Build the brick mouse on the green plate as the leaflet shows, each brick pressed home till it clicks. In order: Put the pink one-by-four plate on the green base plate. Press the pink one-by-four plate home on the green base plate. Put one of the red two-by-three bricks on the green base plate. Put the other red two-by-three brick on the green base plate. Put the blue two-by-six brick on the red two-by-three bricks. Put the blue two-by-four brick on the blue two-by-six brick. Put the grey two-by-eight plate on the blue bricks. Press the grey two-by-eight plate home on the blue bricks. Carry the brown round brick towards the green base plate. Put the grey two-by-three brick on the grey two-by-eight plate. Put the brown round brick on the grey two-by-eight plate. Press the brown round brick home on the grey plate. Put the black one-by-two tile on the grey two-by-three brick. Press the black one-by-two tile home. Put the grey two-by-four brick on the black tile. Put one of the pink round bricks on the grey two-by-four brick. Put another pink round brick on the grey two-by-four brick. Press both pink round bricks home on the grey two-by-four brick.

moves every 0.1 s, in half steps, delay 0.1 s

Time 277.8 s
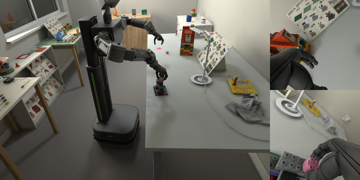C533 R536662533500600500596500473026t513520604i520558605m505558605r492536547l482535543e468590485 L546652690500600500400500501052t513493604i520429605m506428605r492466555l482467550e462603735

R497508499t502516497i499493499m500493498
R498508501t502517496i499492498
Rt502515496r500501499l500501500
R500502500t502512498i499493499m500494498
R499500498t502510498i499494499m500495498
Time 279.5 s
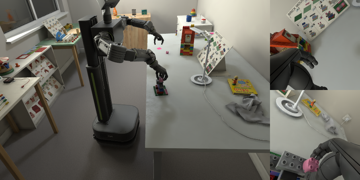C533 R536662534500600500596500473031t513517604i520560605m506560605r492536548l481536543e468590486 L546652690500600500400500501052t513493604i520429605m506428605r492466555l482467550e462603735

R509500525500494500500t500492500i500509500m500509500r500498503l501499503
R516498530500492500500r500498505l501498504
R525498530500490500500r500499504
R530498522500490500500t500498500r500500503
R526502515r500500503l500500501
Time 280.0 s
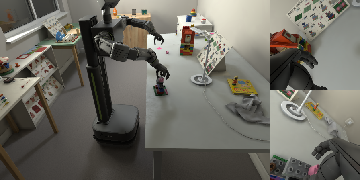C533 R540662539500600499598500478048t512509604i520569605m506570605r492534553l482534547e474590489 L546652690500600500400500501052t513493604i520429605m506428605r492466555l482467550e462603735

R520506507502496499500r500500502l500500501
R510512501l500499502
R504516498r500500501l500499502e507502505
R499516498
R497514499
